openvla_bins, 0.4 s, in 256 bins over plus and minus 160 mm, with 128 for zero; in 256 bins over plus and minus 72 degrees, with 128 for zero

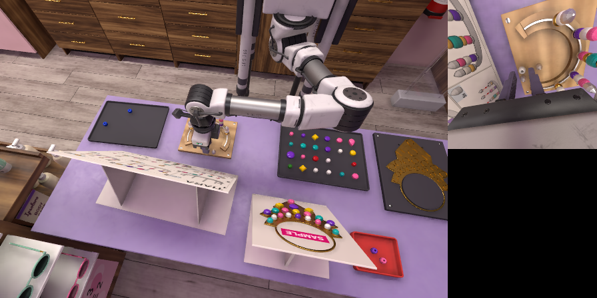R -57 -10 772, 1 49 87, 18 -86 48, 26. Base. Camera 714, -1 -49 -87

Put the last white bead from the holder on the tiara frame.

128 135 141 128 128 128 21 128 128 128
